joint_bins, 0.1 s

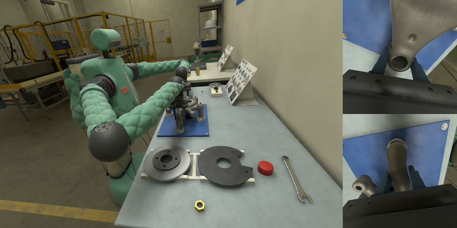R joints 86 53 -86 134 -91 92 -16, 550 -164 82, 0 1 -100, -99 -12 0, 43. L joints 83 49 -83 135 87 -94 13, 534 128 78, 0 -1 -100, -96 -29 0, 51. Torso joints 549. Base. Camera 729 -973 535, -24 86 -45, 97 21 -12

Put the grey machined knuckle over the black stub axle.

128 128 128 128 127 128 128 76 128 128 128 128 127 128 128 96 128 128 128 128
